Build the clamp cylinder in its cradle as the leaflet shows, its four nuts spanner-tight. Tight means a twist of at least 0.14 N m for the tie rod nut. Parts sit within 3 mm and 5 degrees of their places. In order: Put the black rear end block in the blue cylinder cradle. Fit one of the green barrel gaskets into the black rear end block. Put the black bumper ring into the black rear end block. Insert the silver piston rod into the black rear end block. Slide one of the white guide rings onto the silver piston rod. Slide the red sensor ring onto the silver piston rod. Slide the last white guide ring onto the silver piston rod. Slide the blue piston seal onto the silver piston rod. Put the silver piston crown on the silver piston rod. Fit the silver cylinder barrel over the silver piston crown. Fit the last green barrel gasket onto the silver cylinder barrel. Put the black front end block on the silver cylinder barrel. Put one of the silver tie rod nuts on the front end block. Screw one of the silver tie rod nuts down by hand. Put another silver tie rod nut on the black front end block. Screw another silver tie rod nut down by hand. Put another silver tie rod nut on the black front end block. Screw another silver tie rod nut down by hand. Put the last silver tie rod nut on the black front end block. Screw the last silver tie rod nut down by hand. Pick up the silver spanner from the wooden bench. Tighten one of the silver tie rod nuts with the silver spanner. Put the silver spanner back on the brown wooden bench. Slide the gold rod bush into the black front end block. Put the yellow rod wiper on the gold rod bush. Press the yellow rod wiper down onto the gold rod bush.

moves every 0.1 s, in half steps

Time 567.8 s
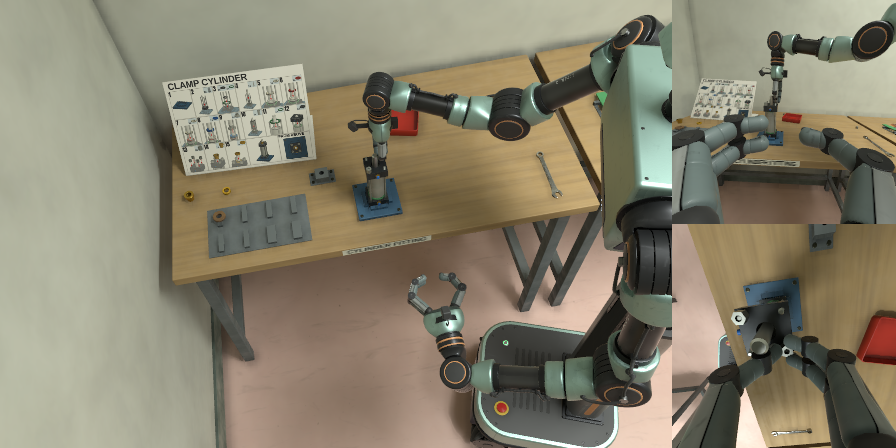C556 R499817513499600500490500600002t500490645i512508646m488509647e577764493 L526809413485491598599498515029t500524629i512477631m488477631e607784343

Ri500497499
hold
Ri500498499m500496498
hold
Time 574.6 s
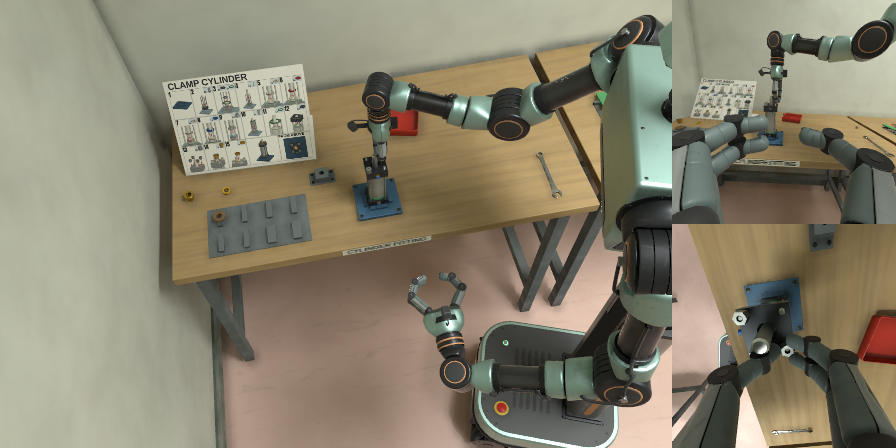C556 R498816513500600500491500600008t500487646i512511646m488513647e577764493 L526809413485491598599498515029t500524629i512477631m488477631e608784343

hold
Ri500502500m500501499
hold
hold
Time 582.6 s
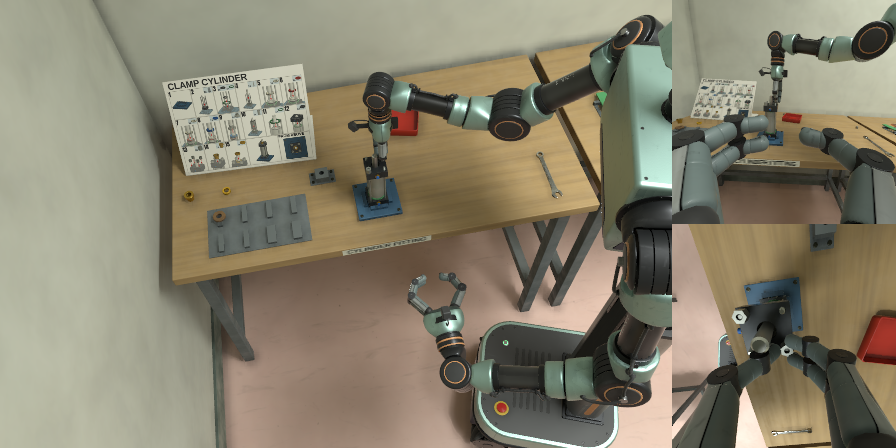C556 R499817513499600500490500600006t500487646i512510647m488511647e577765493 L526809413485491598599498515029t500524629i512477631m488477631e608784343

Rt500496500i500507500m500505500
Ri500507500
hold
Ri500502500m500501500
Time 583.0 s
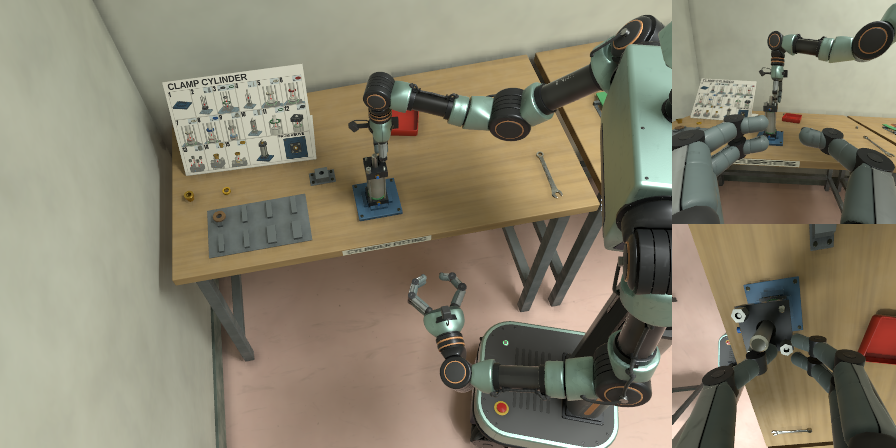C556 R499817513499600500490500600015t500484646i512516647m488515647e577765493 L526809413485491598599498515029t500524629i512477631m488477631e608784343

Ri500499500
R501498497500490500500
R502498499500476500500
R502498499500448500500
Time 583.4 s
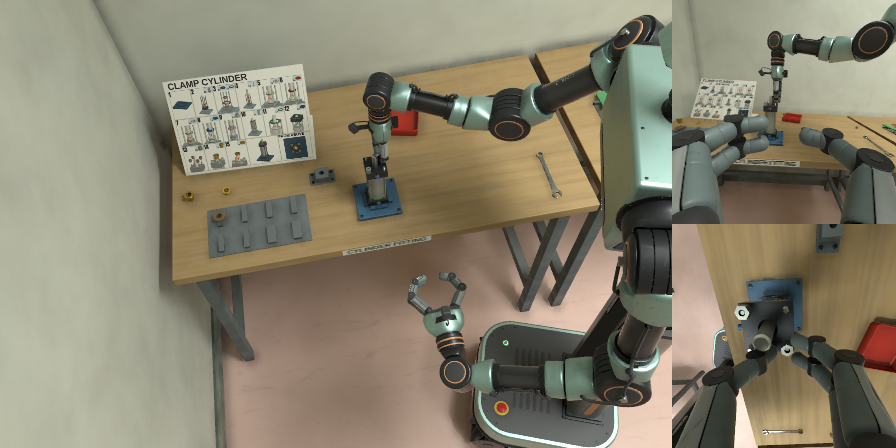C556 R499817512500600500482500598015t500484646i512515647m488515647e577765493 L526809413485491598599498515029t500524629i512477631m488477631e607784343

R504496501500418500500
R504496501500400500500
R504496501500396500500
R504498501500412500500
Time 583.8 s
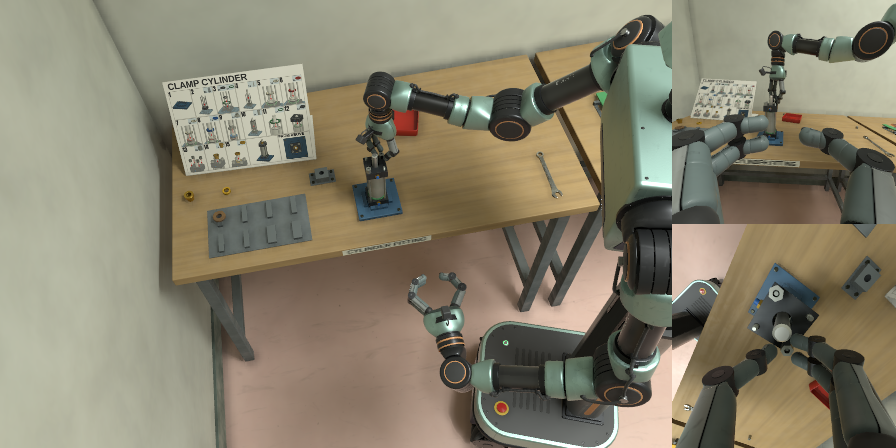C556 R500816512500600500420500561015t500484646i512515647m488515647e577765493 L526809413485491598599498515029t500524629i512477631m488477631e607784343

R504498501500436500500
R503498501500466500500
R502498499500486500500
hold
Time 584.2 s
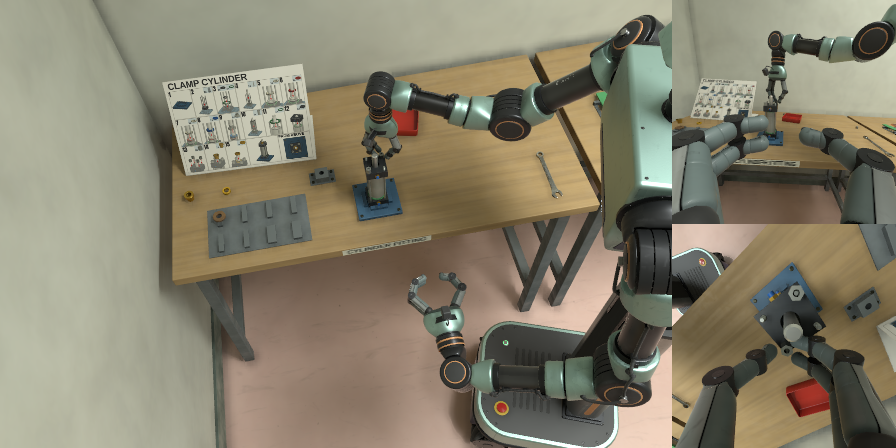C556 R500816512500600500409500541015t500484646i512515647m488515647e577765493 L526809413485491598599498515029t500524629i512477631m488477631e608784343

Rt500501500i500499500m500498500
Rt500505500i500495500m500494500
hold
Rt500505500i500495500m500494500
Rt500505500i500495500m500499499
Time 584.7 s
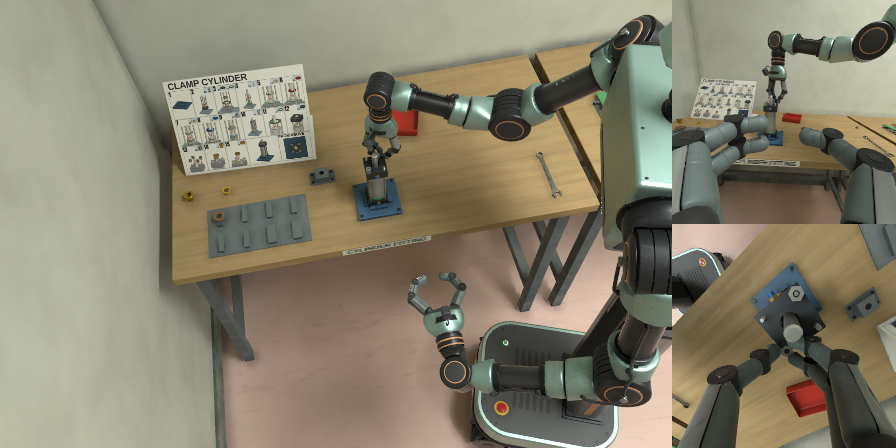C556 R500816512500600500409500542006t500488646i512511647m488511647e577765493 L526809413485491598599498515029t500524629i512477631m488477631e607784343

Rt500501500i500495500
Ri500494500
R502498499500510500500t500504498i500498499m500495499
R502498499500524500500t500508497i500497498m500492498
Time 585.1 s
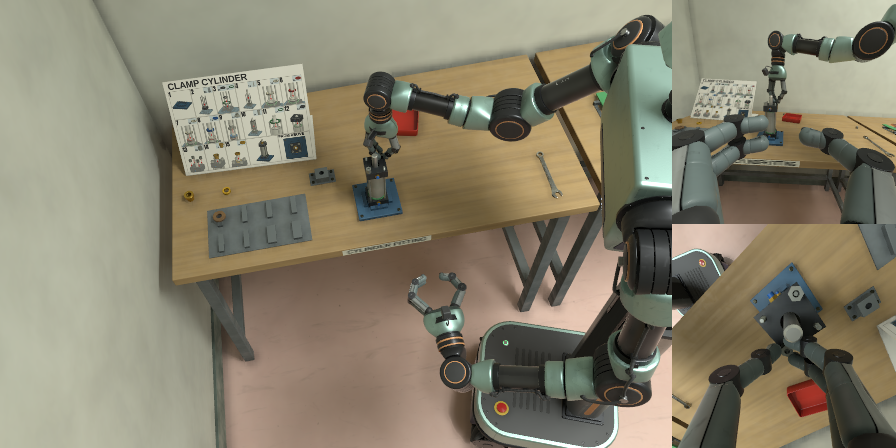C556 R500816512500600500410500544004t500489646i512507647m488512647e577765493 L526809413485491598599498515029t500524629i512477631m488477631e607784343

R502498499501552502500
R502498499501582502500i500497498
R500498500500598500500t500507497
R500498500500606500500
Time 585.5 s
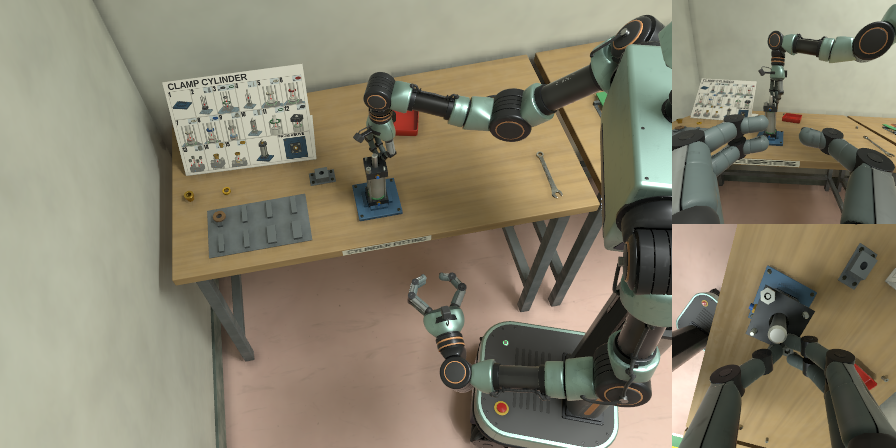C556 R499816512500600500444500583002t500490646i512508646m488510647e577765493 L526809413485491598599498515029t500524629i512477631m488477631e608784343

R500498500500590500500t500507497i500496498
R501498502500562500500t500508496
R501498504500534500500t500504499i500498499m500497499
Rt500499500i500501500m500501500
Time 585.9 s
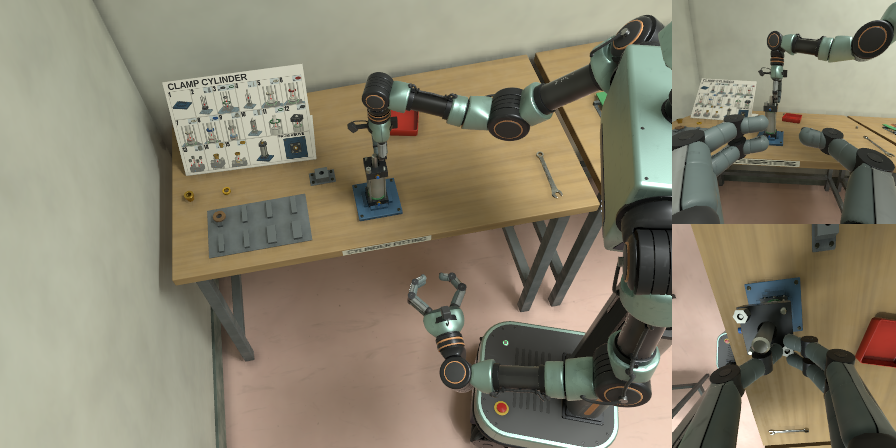C556 R499817513500600500489500599002t500490646i512508646m488510647e576764493 L526809413485491598599498515029t500524629i512477631m488477631e608784343

Rt500498500i500502500m500502500
Rt500497500i500503500m500503500
Rt500497500i500505500m500504500
Rt500496500i500506501m500505500
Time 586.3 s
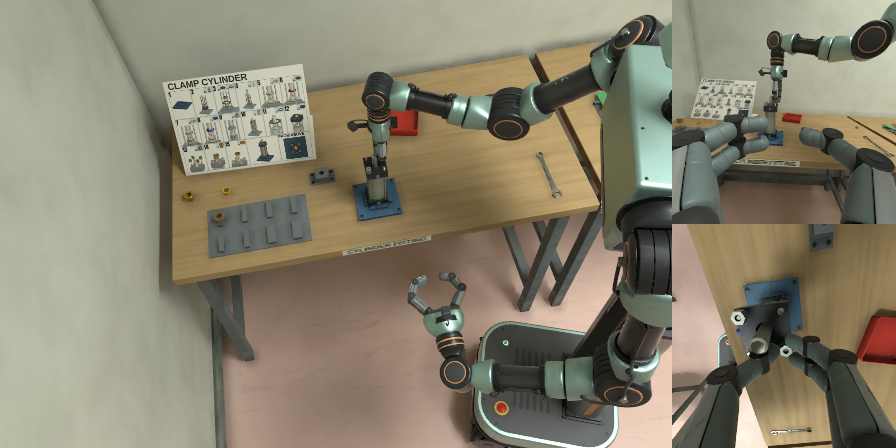C556 R498816513500600500490500600008t500486646i512510646m488513647e576764493 L526809413485491598599498515029t500524629i512477631m488477631e608784343

Rt500496499i500505500m500503499
Rt500498499i500503500
hold
hold
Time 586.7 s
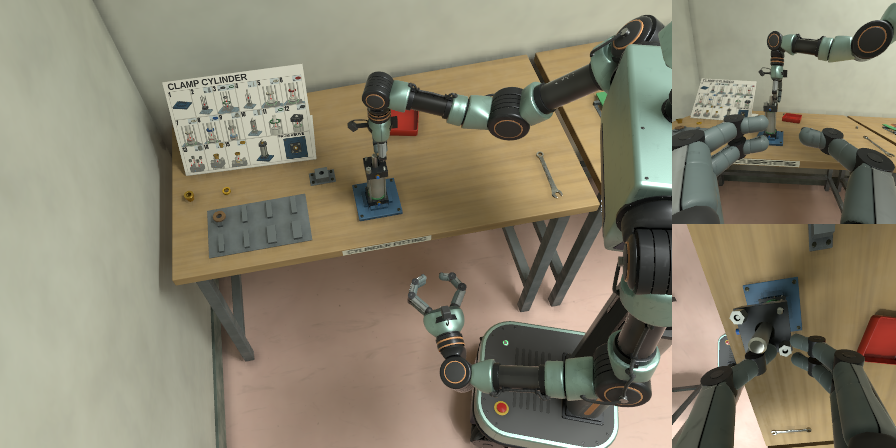C556 R499817513500600500490500600015t500483645i512515646m488515646e576764493 L526809413485491598599498515029t500524629i512477631m488477631e607784343

R504498499501490502500
R504498499501476502500
R506498498500448500500
R506498498500420500500
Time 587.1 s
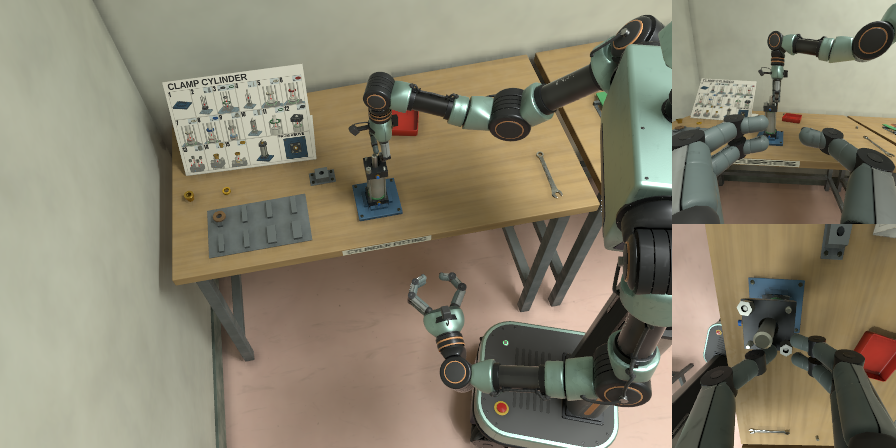C556 R499816513499600500465499593015t500483645i512515646m488516646e577765493 L526809413485491598599498515029t500524629i512477631m488477631e608784343

R504498501500400500500
R504498501500394500500
R504498501500410500500
R504498501500436500500
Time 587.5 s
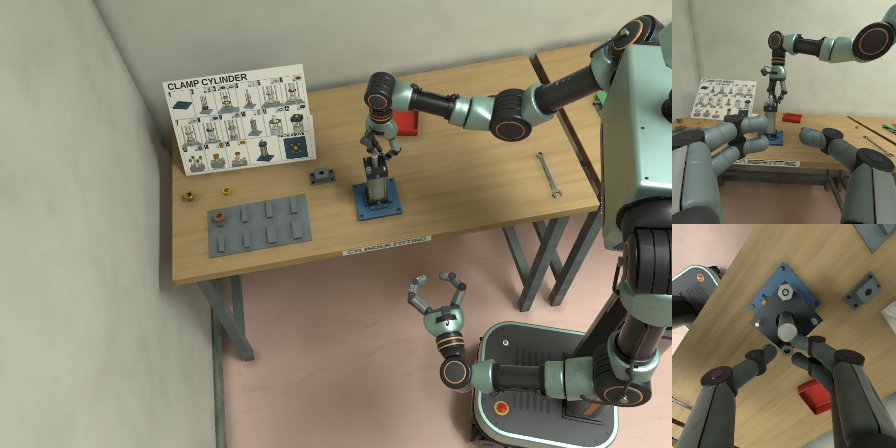C556 R500817512499600500417499556015t500483645i512515646m488516646e578765493 L526809413485491598599498515029t500524629i512477631m488477631e607784343

R503498501500464500500
R502498499
hold
R502498499500500500500
Rt500504500i500495500m500496500
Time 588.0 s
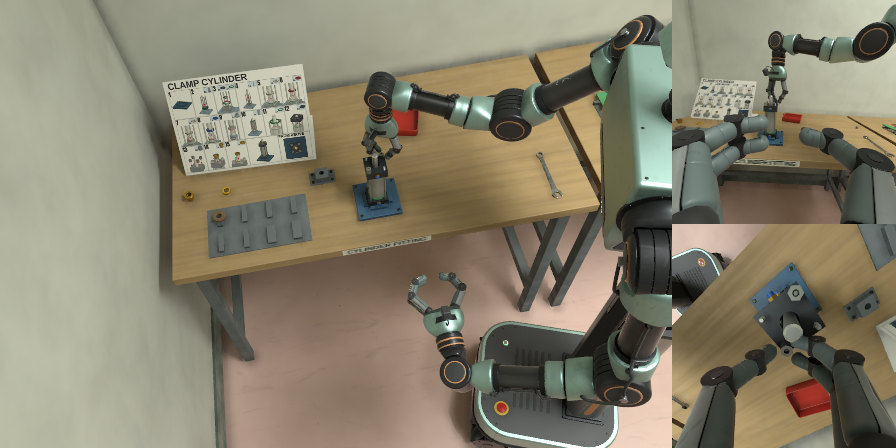C556 R500817512499600500409500541015t500484645i512515646m488516646e578765493 L526809413485491598599498515029t500524629i512477631m488477631e607784343

hold
Rt500504500
Rt500504500i500495500m500496500
Rt500504500i500495500m500496500
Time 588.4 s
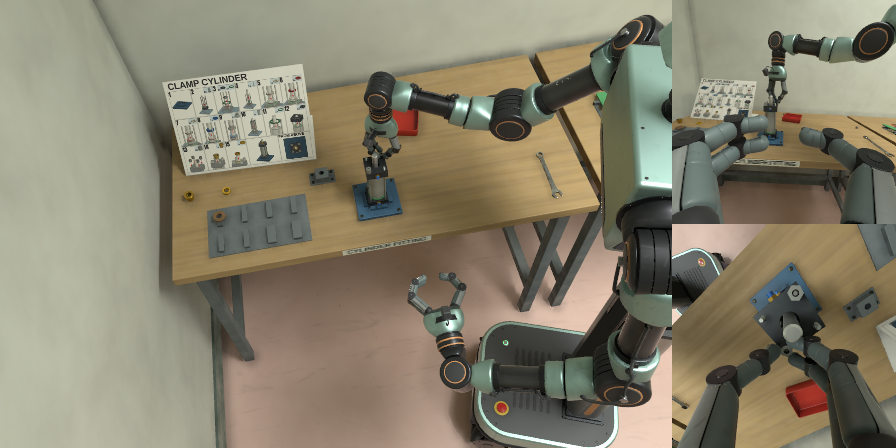C556 R500817512499600500409500541006t500488645i512510647m488511646e578765493 L526809413485491598599498515029t500524629i512477631m488477631e607784343

Rt500499500i500495500
R504498499500510500500t500501500i500499500m500501500
R504498499500524500500t500504498i500497498m500498499
R504498499500552500500t500508497i500496497m500496498
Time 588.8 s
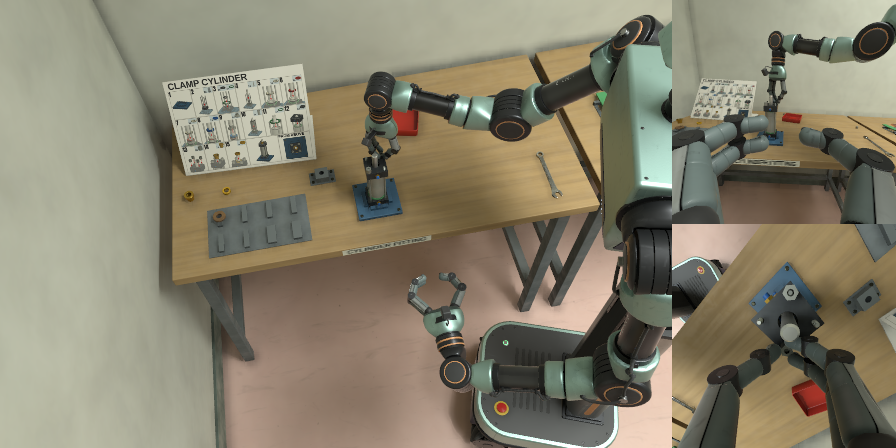C556 R500817512499600500415500552004t500489645i512508647m488511646e578765493 L526809413485491598599498515029t500524629i512477631m488477631e608784343

R501498497500580500500t500506497i500496498
R499498498500600500500m500495498
R500496500500604500500t500505498
R500496500500588500500t500506498i500495498m500495498
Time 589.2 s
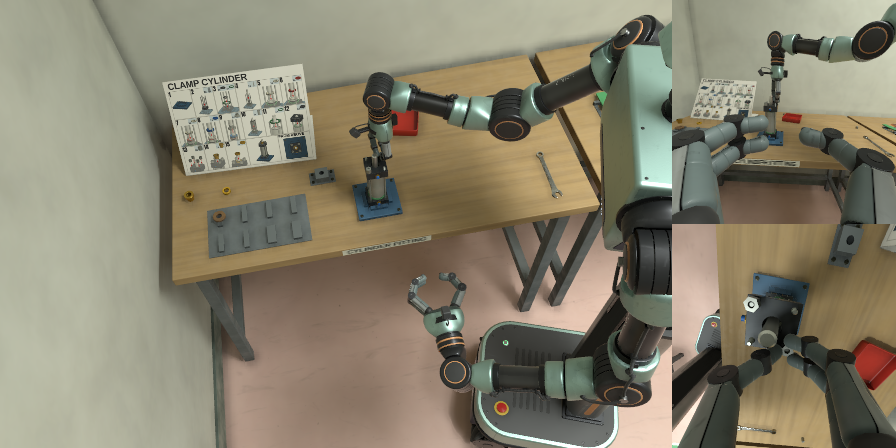C556 R499817512500600500461500592003t500490645i512508646m488510646e577765493 L526809413485491598599498515029t500524629i512477631m488477631e608784343

R503496501500562500500
R503496501501534502500t500503499i500498499m500498499
R503496501501514502500t500500499i500501500m500501500
Rt500498500i500502500m500502500
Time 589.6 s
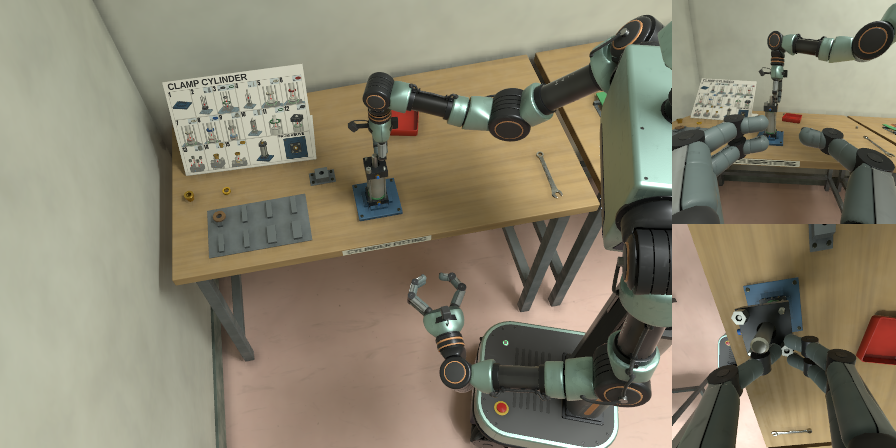C556 R499817513499600500490500600004t500489645i512509646m488511646e577765493 L526809413485491598599498515029t500524629i512477631m488477631e608784343

Rt500497500i500503500m500503500
Rt500497500i500504500m500503500
Rm500503500
Rm500501500
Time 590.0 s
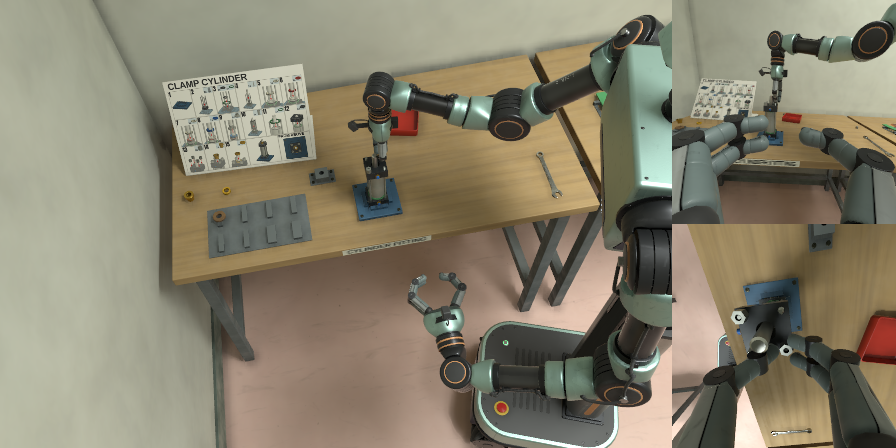C556 R499816513499600500490499600011t500486645i512512646m488514646e577765493 L526809413485491598599498515029t500524629i512477631m488477631e608784343

hold
R504500499500490500500i500502500
R502500499500476500500
R502498499500448500500t500499500i500502500m500501500
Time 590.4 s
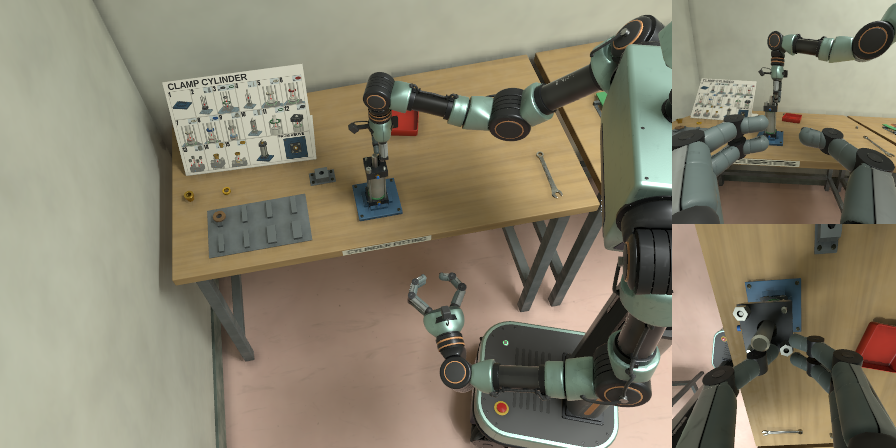C556 R499817513499600500483499598012t500485645i512514646m488514646e577765493 L526809413485491598599498515029t500524629i512477631m488477631e607784343

R504496499500418500500
R506496500500400500500
R506498500500396500500
R504498501500412500500
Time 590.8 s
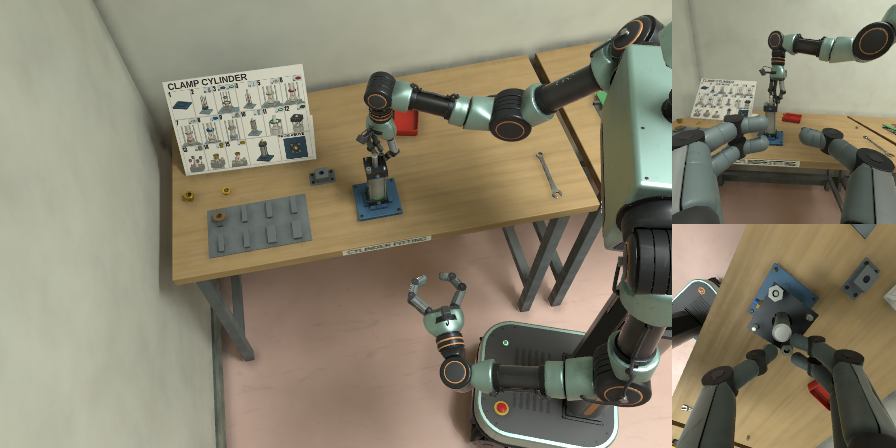C556 R500816512499600500420499560014t500484645i512515647m488515646e578765493 L526809413485491598599498515029t500524629i512477631m488477631e607784343

R504498501500438500500
R503498501500466500500
hold
R502498499
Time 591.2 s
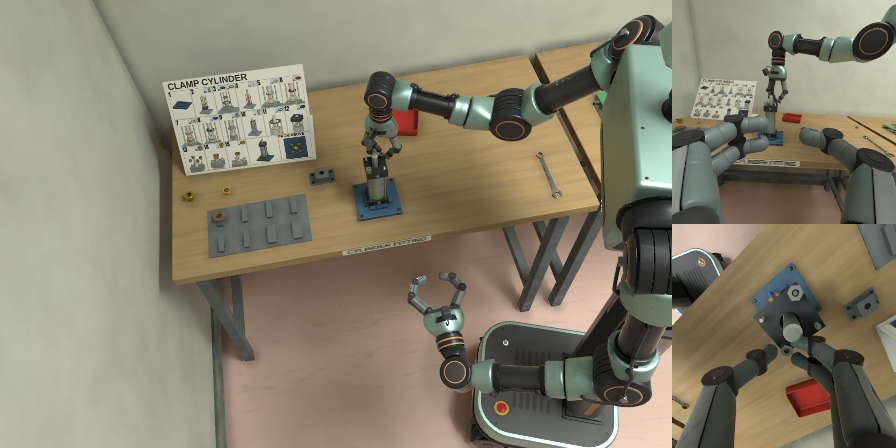C556 R500816512499600500409500542014t500484645i512515647m488515646e578765493 L526809413485491598599498515029t500524629i512477631m488477631e607784343

R502498499500500500500i500499500
Rt500504500i500495500m500496500
hold
Ri500495500
Rt500504500i500495500m500496500
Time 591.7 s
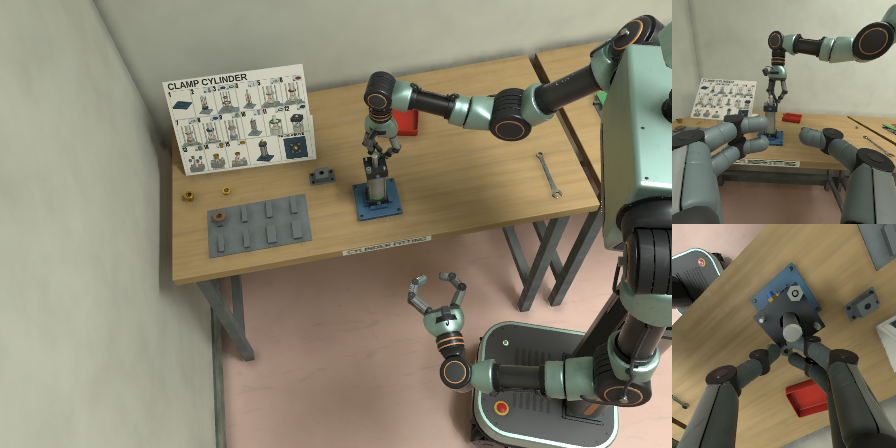C556 R500816512499600500409500541007t500488645i512510647m488512646e578765493 L526809413485491598599498515029t500524629i512477631m488477631e607784343

Rt500499500i500495500m500496500
Rt500499500i500494500m500501500
R504498499500510500500t500502499i500498499m500499499
R503498497500524500500t500506498i500497498m500497499
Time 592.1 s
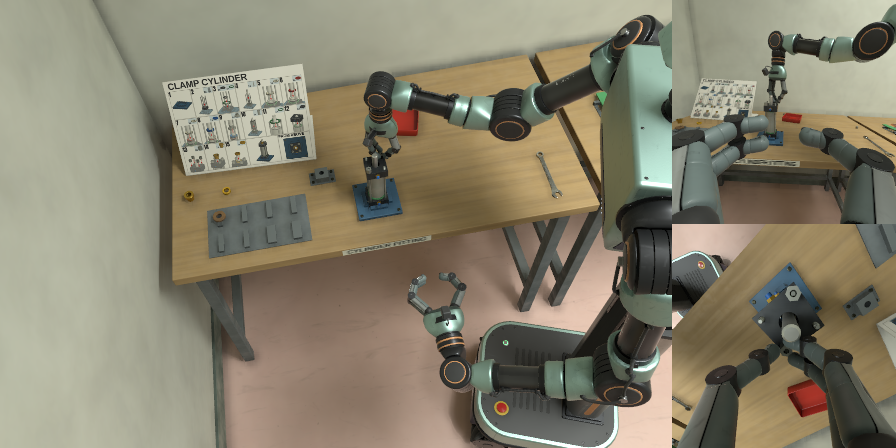C556 R500816512499600500411500546005t500488645i512507647m488511646e578765493 L526809413485491598599498515029t500524629i512477631m488477631e607784343

R503498497500552500500t500507497i500497497m500495498
R502498499500582500500t500506498i500496498
R500500500500600500500t500502499i500499499m500497499
R500500500500604500500t500503500i500499500m500497499
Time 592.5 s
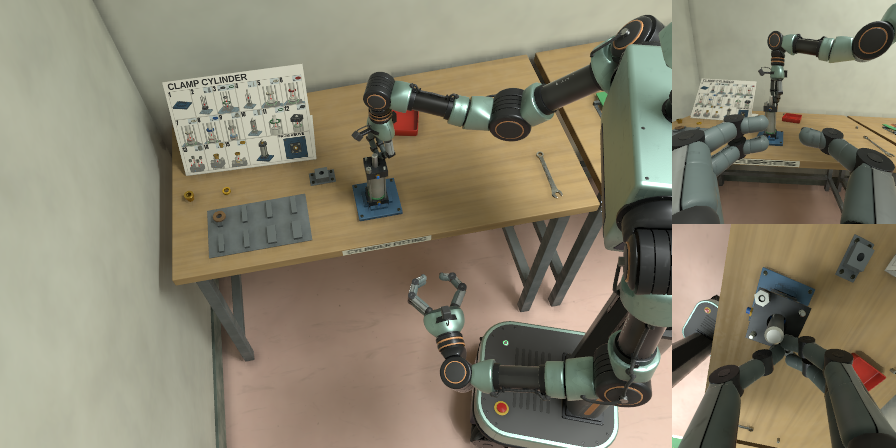C556 R500816512499600500444500583000t500492644i512504645m488509645e577765493 L526809413485491598599498515029t500524629i512477631m488477631e608784343

R500500500500590500500
R500498500500564500500
R503500501500536500500t500503499i500499500m500497499
hold
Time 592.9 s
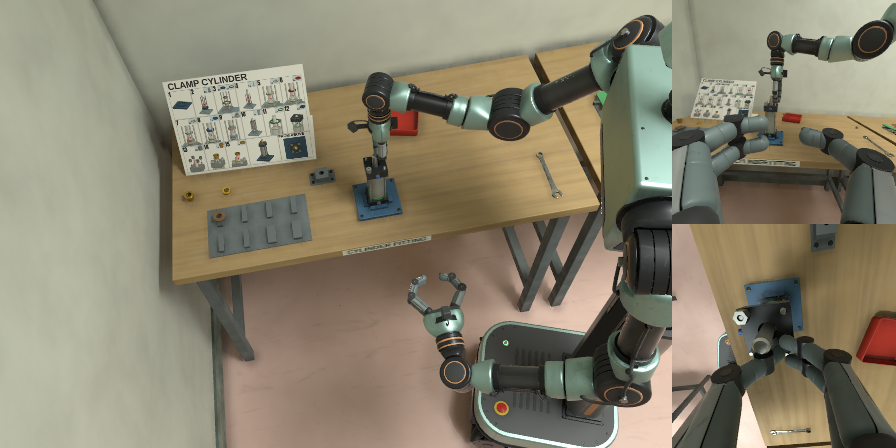C556 R499817512500600500490500600000t500493644i512503645m488508645e577764493 L526809413485491598599498515029t500524629i512477631m488477631e607784343

hold
R504500501500500500500t500504498i500498500m500496499
Rt500505498m500495499
Ri500498499
Rt500506498i500498499m500495498
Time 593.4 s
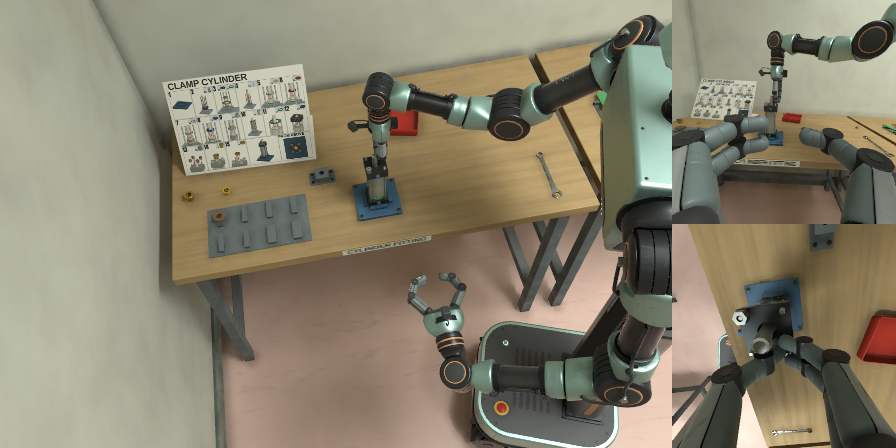C556 R499816513499600500490500600000t500493644i512502645m488508646e577764493 L526809413485491598599498515029t500524629i512477631m488477631e607784343

Rt500503499i500499500m500496499
Rt500502499m500497499
hold
Rt500503499
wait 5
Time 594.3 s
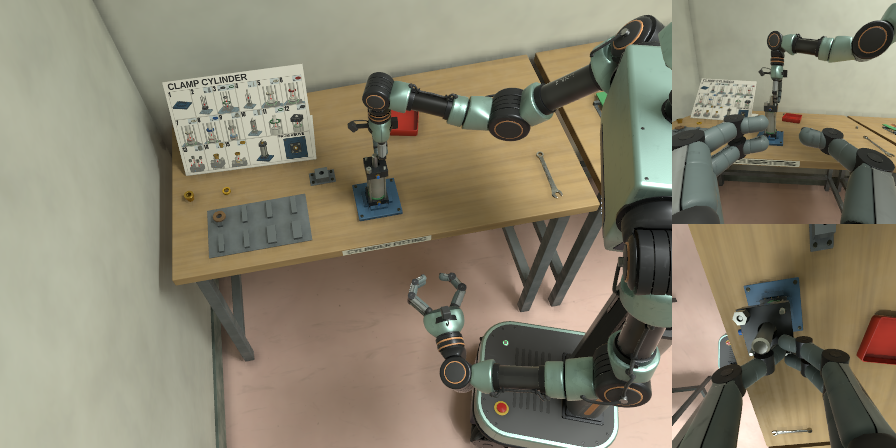C556 R499816512499600500490500600000t500493644i512502645m488508646e577764493 L526809413485491598599498515029t500524629i512477631m488477631e608784343

hold
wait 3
Rm500497499
hold
hold
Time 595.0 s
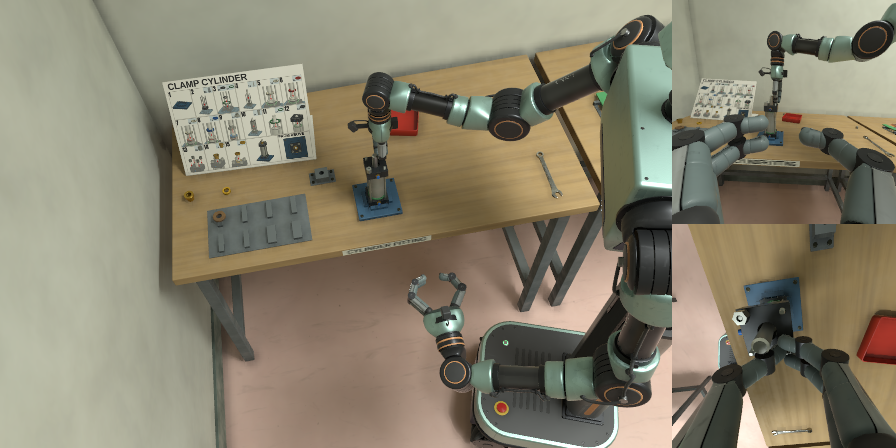C556 R499817513500600500490500600000t500494644i512502645m488507646e577764493 L526809413485491598599498515029t500524629i512477631m488477631e608784343

hold
hold
hold
hold
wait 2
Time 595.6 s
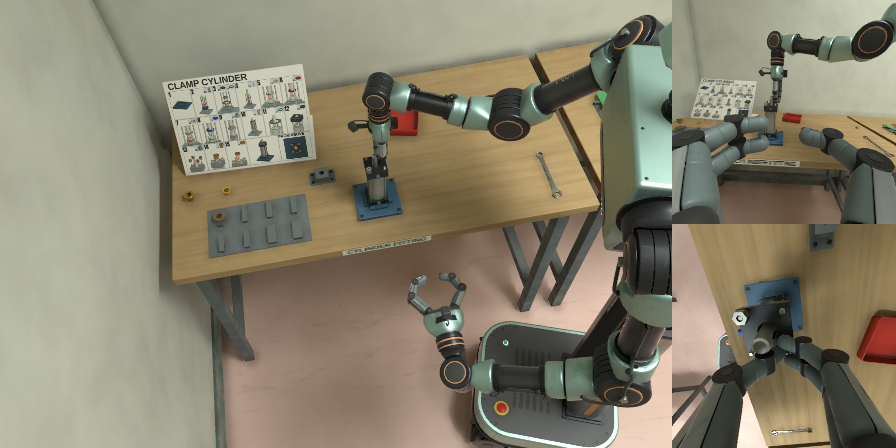C556 R499817513500600500490500600000t500494644i512502645m488507646e577764493 L526809413485491598599498515029t500524629i512477631m488477631e608784343

hold
hold
hold
hold
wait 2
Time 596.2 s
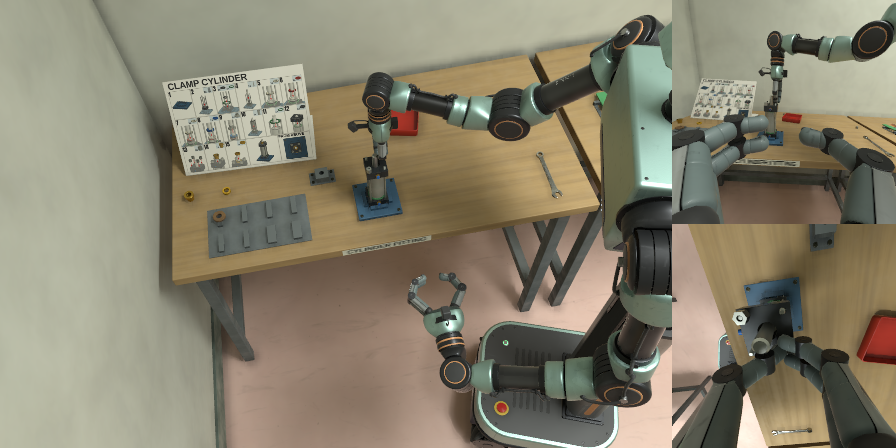C556 R499817512500600500490500600000t500494644i512501645m488507646e577764493 L526809413485491598599498515029t500524629i512477631m488477631e608784343

hold
hold
hold
hold
hold
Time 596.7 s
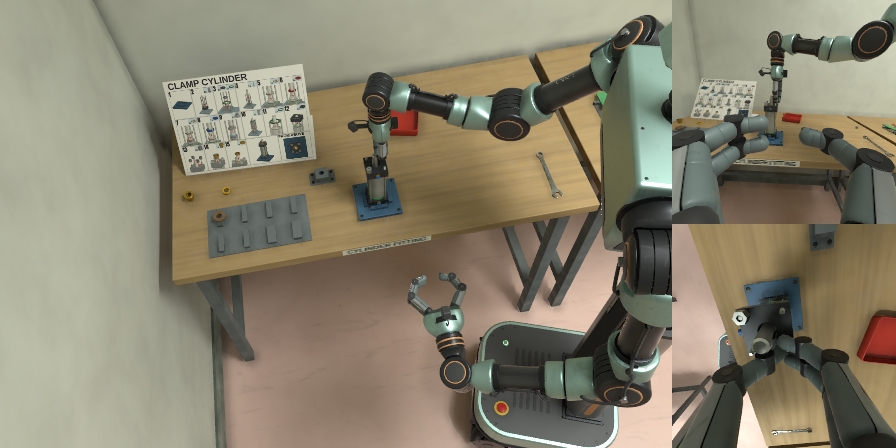C556 R499817513500600500490500600000t500494644i512501645m488507646e577764493 L526809413485491598599498515029t500524629i512477631m488477631e608784343

hold
hold
hold
hold
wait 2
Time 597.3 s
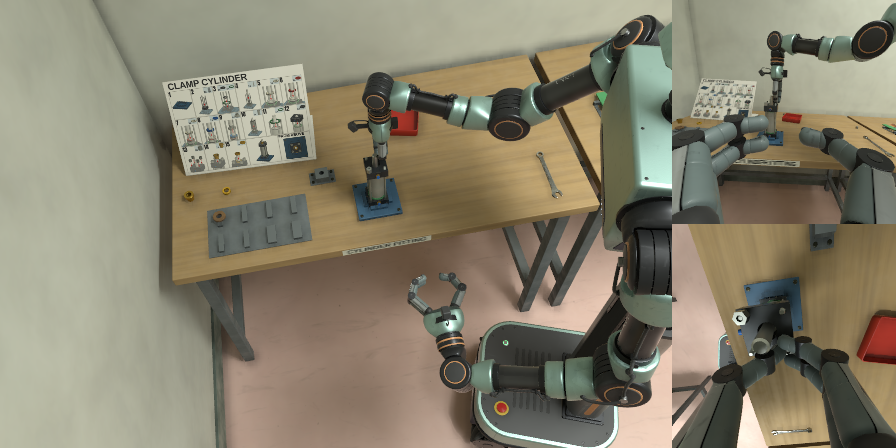C556 R499817512500600500490500600000t500494644i512501645m488507646e577764493 L526809413485491598599498515029t500524629i512477631m488477631e608784343

hold
hold
hold
hold
hold
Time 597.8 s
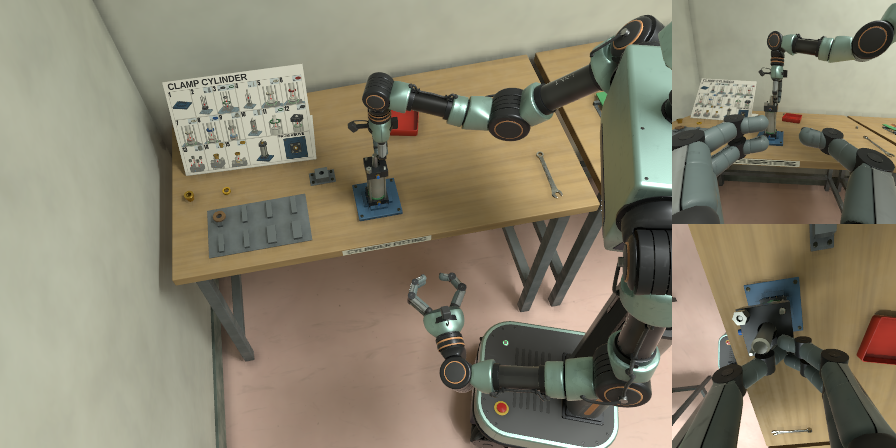C556 R499817512500600500490500600000t500494644i512501645m488507646e577764493 L526809413485491598599498515029t500524629i512477631m488477631e608784343

hold
hold
hold
hold
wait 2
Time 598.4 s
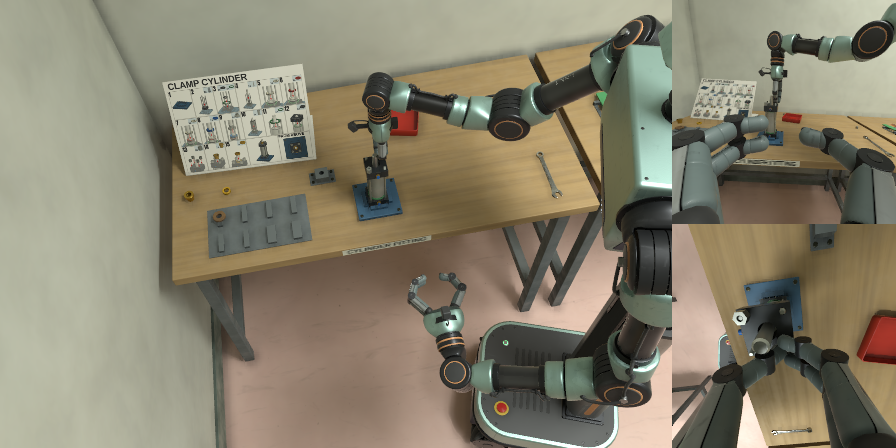C556 R499817512500600500490500600000t500494644i512501645m488507646e577764493 L526809413485491598599498515029t500524629i512477631m488477631e608784343

hold
hold
hold
hold
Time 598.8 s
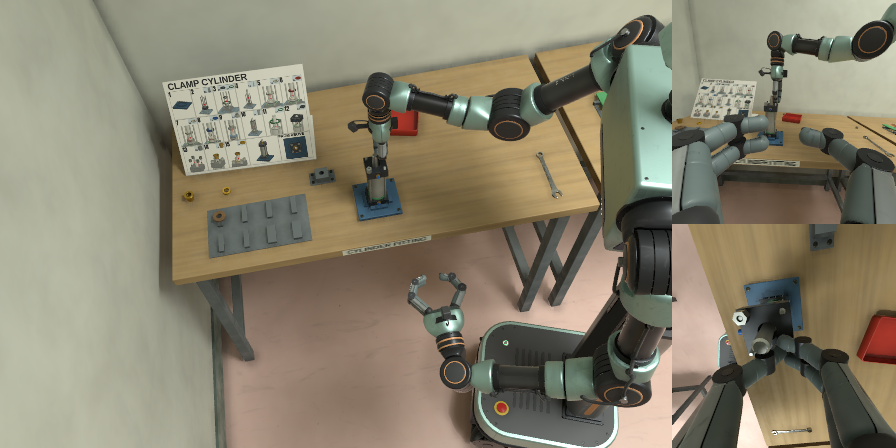C556 R499817512500600500490500600000t500494644i512501645m488507646e577764493 L526809413485491598599498515029t500524629i512477631m488477631e608784343

hold
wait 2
Rt500504498i500499500m500496498
hold
hold
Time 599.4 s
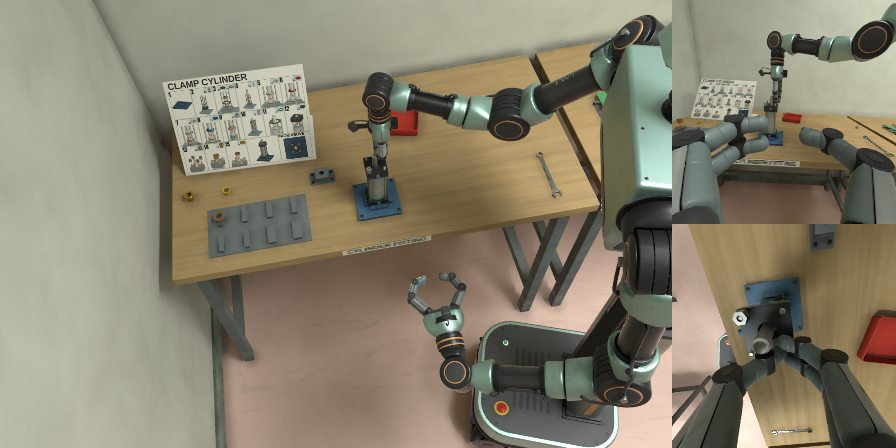C556 R499817512500600500490500600000t500494644i512501645m488508646e577764493 L526809413485491598599498515029t500524629i512477631m488477631e608784343

hold
Rt500502499i500501500m500496499
hold
hold
hold
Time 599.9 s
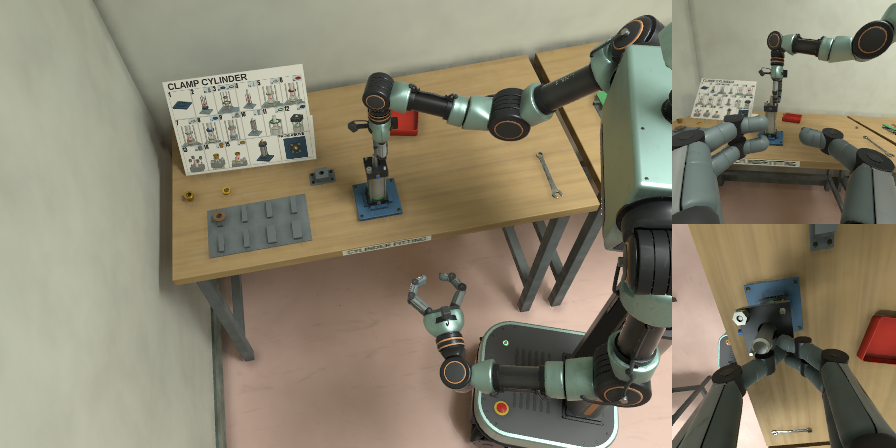C556 R499817512500600500490500600000t500494644i512501645m488508647e577764493 L526809413485491598599498515029t500524629i512477631m488477631e608784343

hold
hold
hold
hold
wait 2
